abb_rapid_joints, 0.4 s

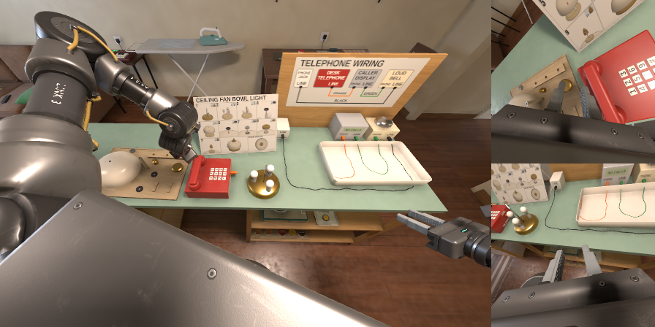R joints 94 88 -118 130 -20 -10 -101, 451 -351 229, 59 50 -64, 64 -77 -1, 35. L joints 109 44 -140 132 -74 -40 -26, 450 426 181, 40 37 -84, -29 -82 -50, 30. Torso joints 816. Base. Head 22 53. Camera 120 27 703, 56 23 -80, 37 -93 0
T_ROB_R: MoveAbsJ [94.0,87.5,-118.0,130.2,-19.7,-9.6,-101.4], vmax, fine, tool0;
T_ROB_R: g_MoveTo 34.5;
T_ROB_L: MoveAbsJ [108.9,43.5,-140.4,132.1,-73.7,-39.9,-25.5], vmax, fine, tool0;
T_ROB_L: g_MoveTo 29.9;
Set_torso [815.6];
Set_base [0.0,0.0,0.0];
Set_head [21.8,52.7];

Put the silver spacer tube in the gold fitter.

T_ROB_R: MoveAbsJ [94.3,87.7,-117.8,130.5,-20.0,-9.6,-101.2], vmax, fine, tool0;
T_ROB_L: MoveAbsJ [98.0,70.2,-133.6,128.5,-64.3,-60.9,-21.2], vmax, fine, tool0;
Set_torso [814.3];
